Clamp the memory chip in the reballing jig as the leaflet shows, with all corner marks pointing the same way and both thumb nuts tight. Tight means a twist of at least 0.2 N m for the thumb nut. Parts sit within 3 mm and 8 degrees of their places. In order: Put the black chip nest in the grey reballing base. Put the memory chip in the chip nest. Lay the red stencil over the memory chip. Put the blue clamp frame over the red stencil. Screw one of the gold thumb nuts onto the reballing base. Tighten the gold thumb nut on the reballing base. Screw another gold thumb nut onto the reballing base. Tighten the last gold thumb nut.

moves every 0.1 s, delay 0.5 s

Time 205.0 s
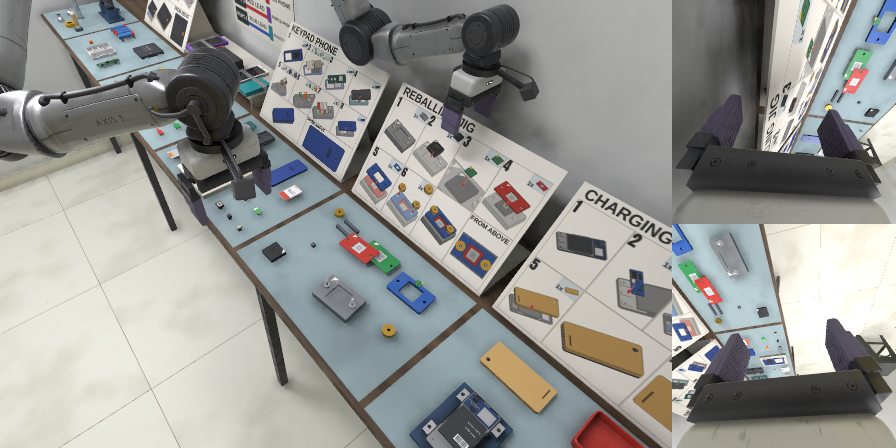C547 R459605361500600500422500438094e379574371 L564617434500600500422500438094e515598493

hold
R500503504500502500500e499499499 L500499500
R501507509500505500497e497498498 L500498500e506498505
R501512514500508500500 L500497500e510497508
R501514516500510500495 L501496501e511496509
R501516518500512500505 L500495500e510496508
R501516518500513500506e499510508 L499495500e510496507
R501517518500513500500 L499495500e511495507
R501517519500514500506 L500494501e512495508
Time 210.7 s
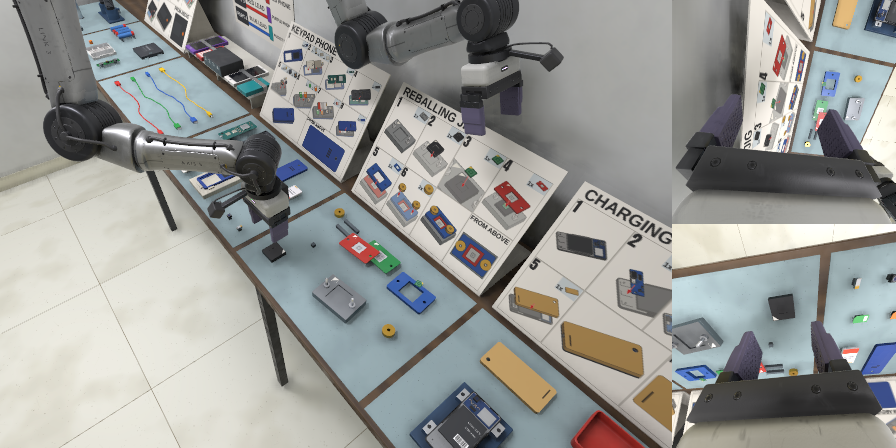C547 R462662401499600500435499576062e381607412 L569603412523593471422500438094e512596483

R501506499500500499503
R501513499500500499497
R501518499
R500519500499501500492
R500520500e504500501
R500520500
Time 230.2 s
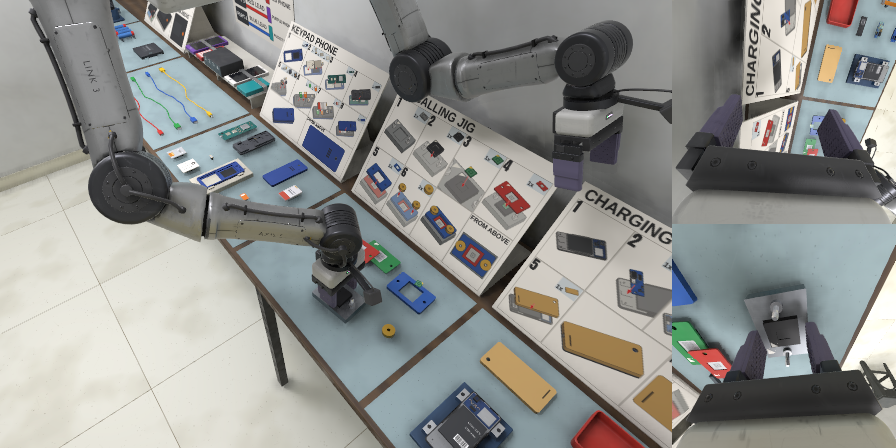C547 R499675369500600500432500427050e423598363 L597603376523593471421500438094e540596448

R510491508500497500496
R513491512500497500500
R516491516500496500500
R520492520500496500500
R524494522500496500500
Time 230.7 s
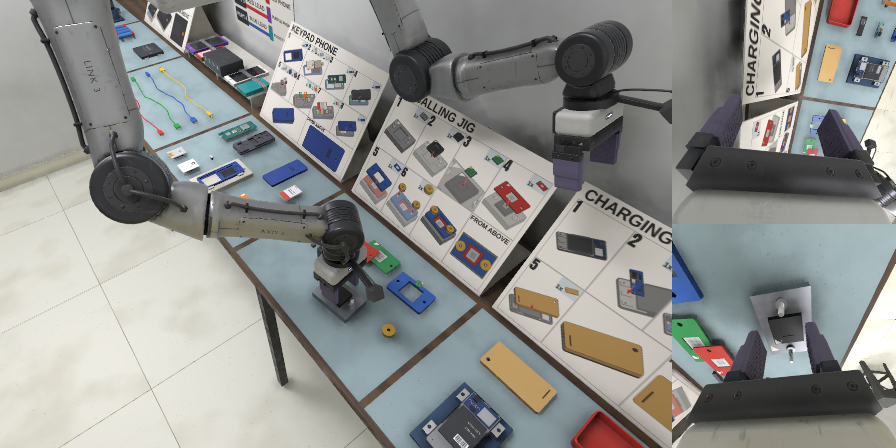C547 R500673370500600500433500426050e424598363 L597603376523593471421500438094e540596448

R527497525500496500496
R529499527500496500500
R530500529500497500496e533497519
R530500528500497500500
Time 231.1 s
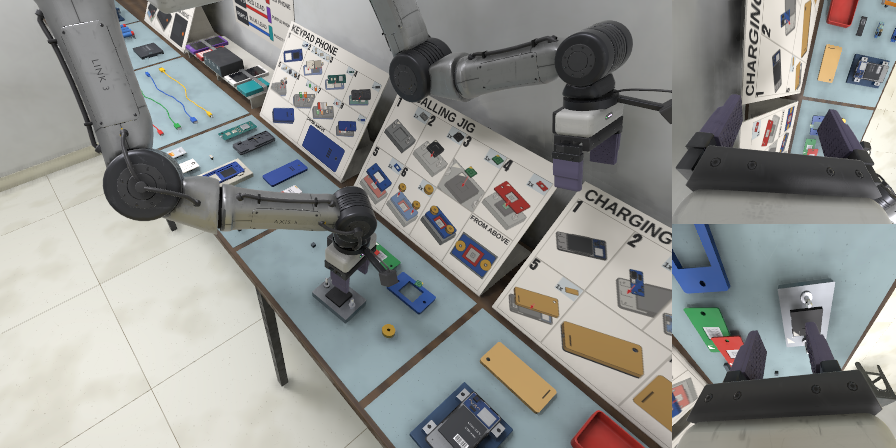C547 R507669376500600500437500423046e430598365 L597603376523593471421500438094e540596448

R528500525500497500496
R524501522
R514501514500499500496
R505500505
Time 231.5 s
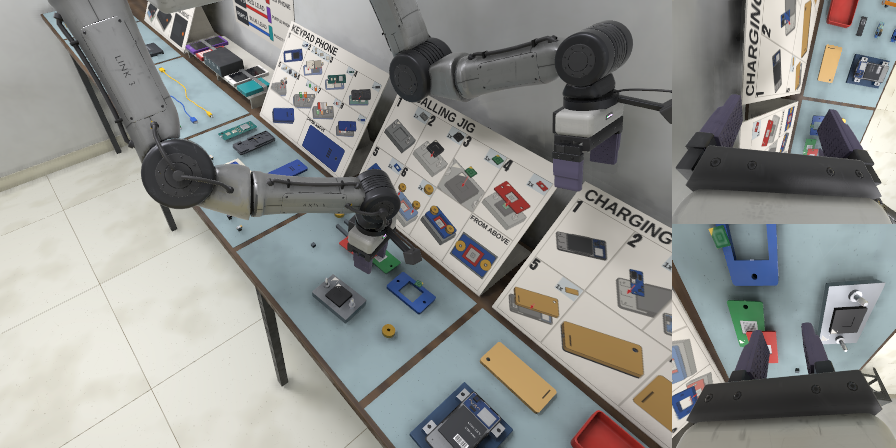C547 R520669389500600500441500419038e442597372 L597603376523593471421500438094e540596448

hold
R500500499
hold
B501500500
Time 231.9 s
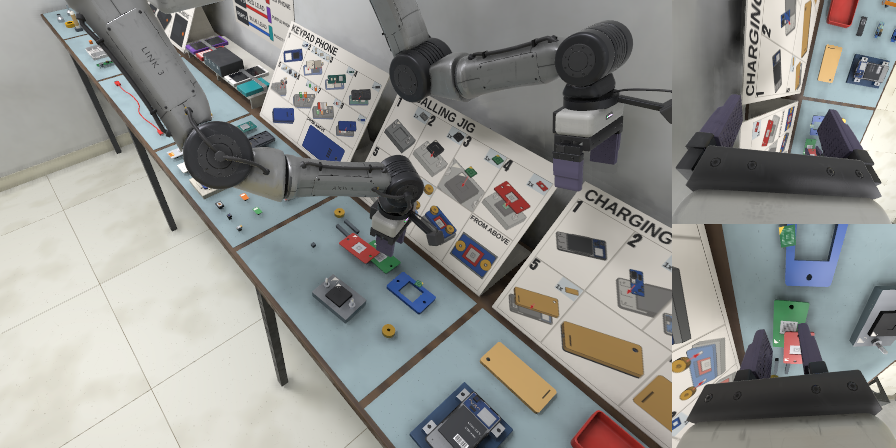C547 R528669396500600500443500418030e452596380 L597603376523593471421500438094e540596448

B510500500
B525500500
B540501500
B548501500
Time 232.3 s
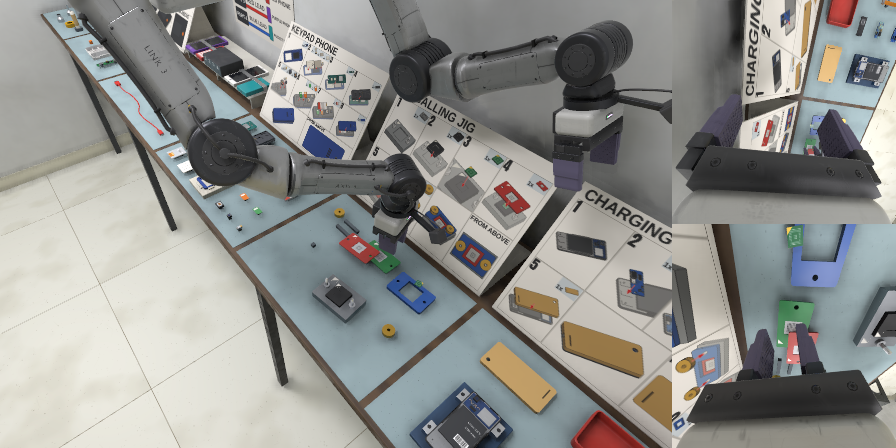C547 R528669396500600500443500418030e452596380 L597603376523593471421500438094e540596448

B547500500
B537500500
B520500500
hold
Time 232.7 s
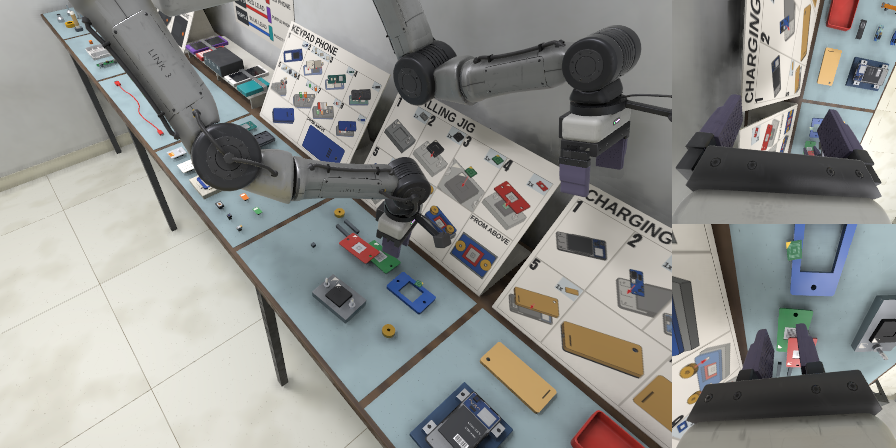C547 R533669390500600500443500418030e458596374 L602604370523593471421500438094e545596441

hold
hold
hold
hold
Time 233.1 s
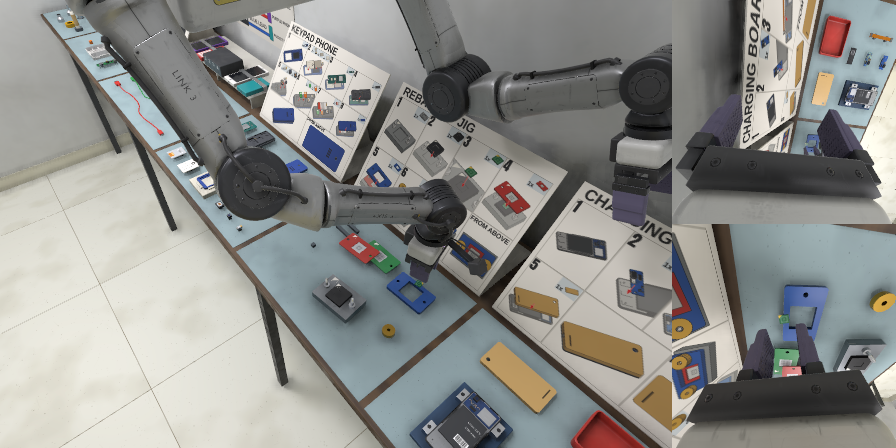C547 R544669376500600500443500418030e467596361 L613603356524593470421500438094e555596429

hold
hold
hold
R500504500
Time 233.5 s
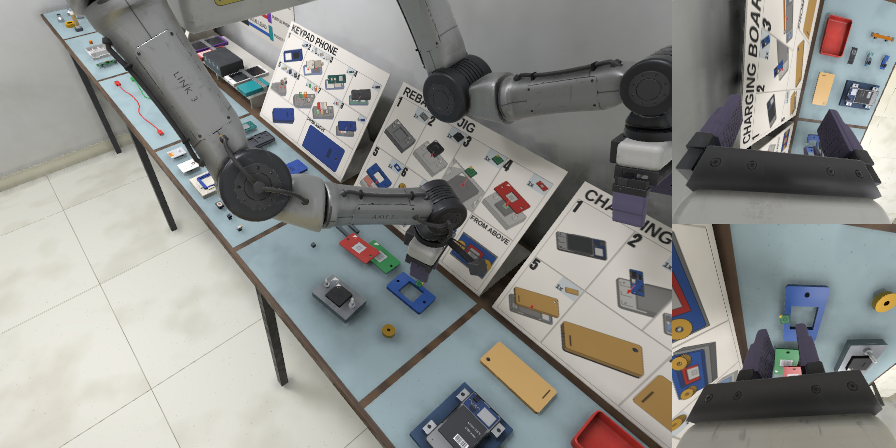C547 R543669378500600500443500418030e467596362 L612603358523593471421500438094e555596429

R500508500
R500511500
R500513499
R499514499
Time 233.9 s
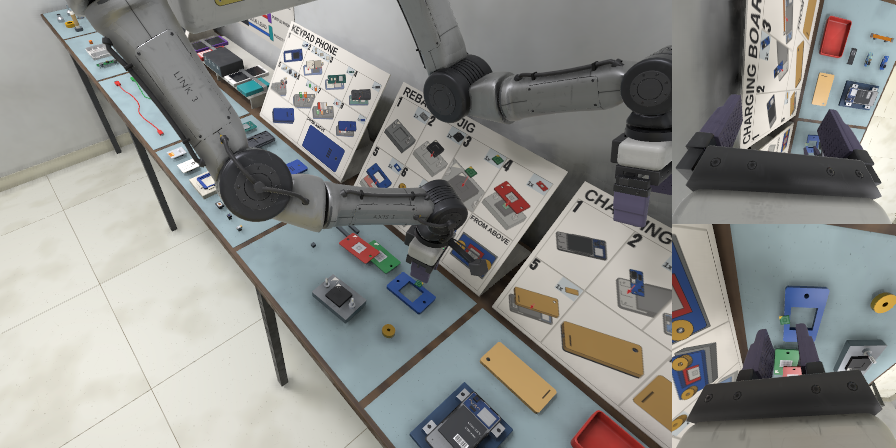C547 R543669378500600500443500418030e467596362 L612603357523593471421500438094e555596429

R499514500
R500512501
R501510501
R501506500
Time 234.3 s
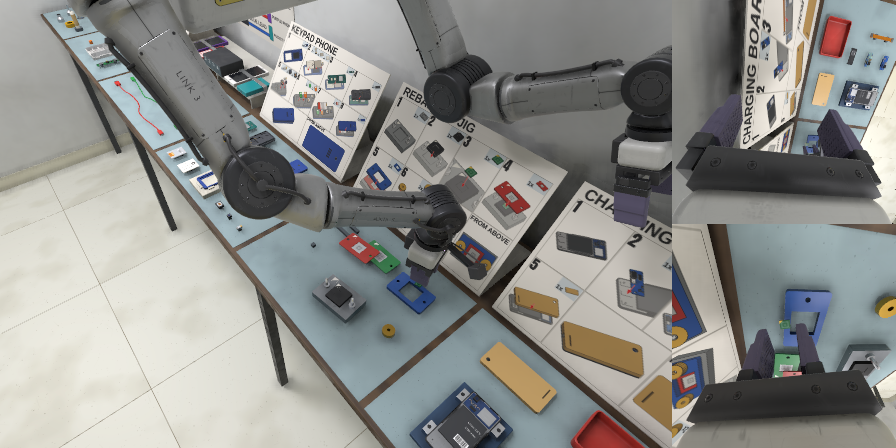C547 R543674377500600500443500418030e468596364 L612603357523593471421500438094e555596429

hold
hold
hold
hold
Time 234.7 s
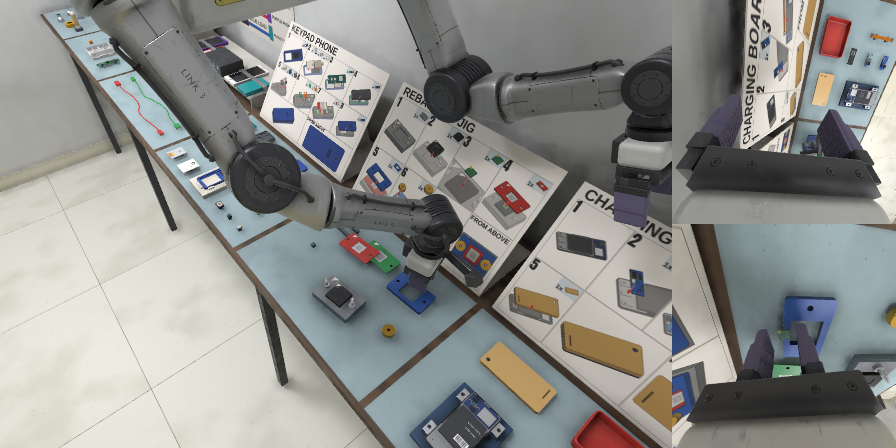C547 R543678377500600500443500418030e470596367 L612603357523593471421500438094e555596429

R500501500500501500496
R500502500500503500500
R500503499500503500500
R500503499500502500500
R500503499
R500502499
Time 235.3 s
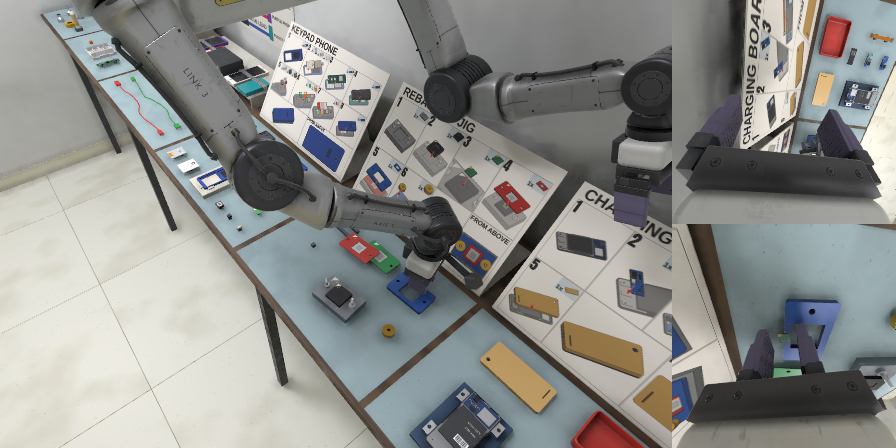C547 R543679377500600500443500418030e470596367 L612603357523593471421500438094e555596429

hold
hold
R501500499
R500501500500500500503
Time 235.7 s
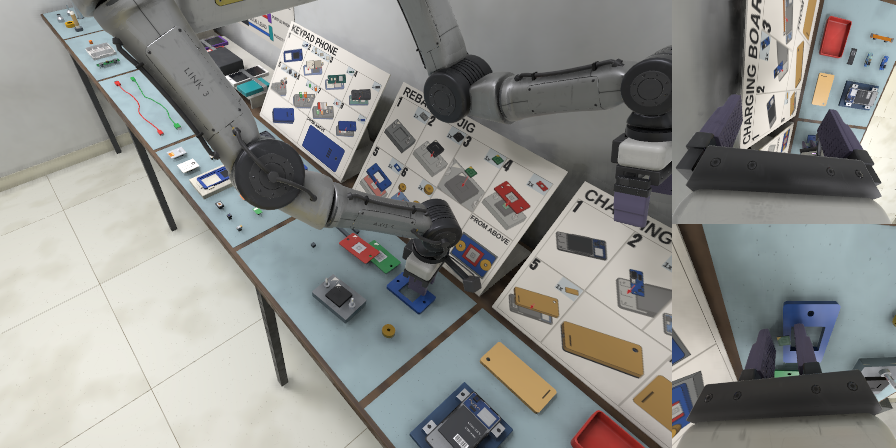C547 R543680377500600500441500420026e471596368 L612603357523593471421500438094e555596429

R500501500
hold
hold
R500500499500500500496
hold
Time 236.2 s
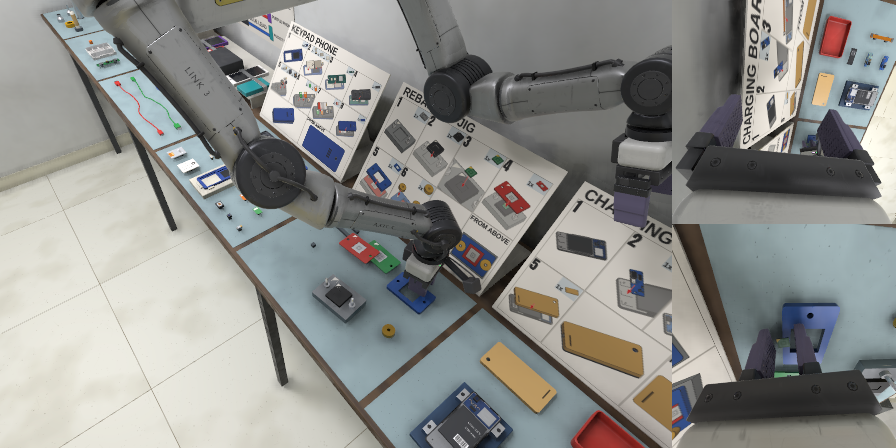C547 R543681377500600500441500420026e471595369 L612603357523593471421500438094e555596429

hold
R500501500
hold
hold
R500500500
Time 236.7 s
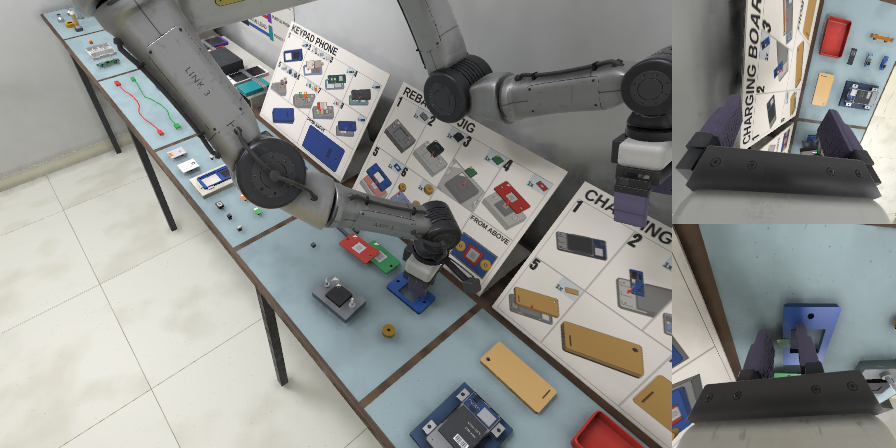C547 R543681377500600500441500420029e471595369 L612603357523593471421500438094e555596429

hold
hold
R500500501500500500503
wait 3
R500501500500500500496
hold
hold
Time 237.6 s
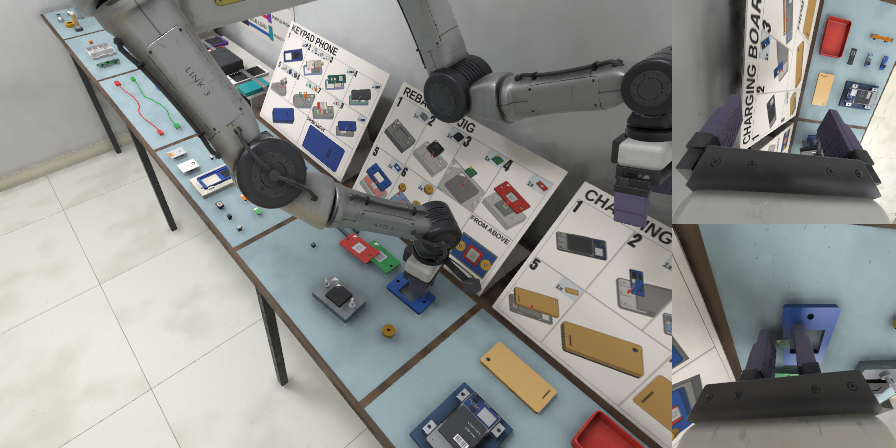C547 R543681377500600500441500420025e471595369 L612603357523593471421500438094e555596429

R501501501
hold
hold
hold
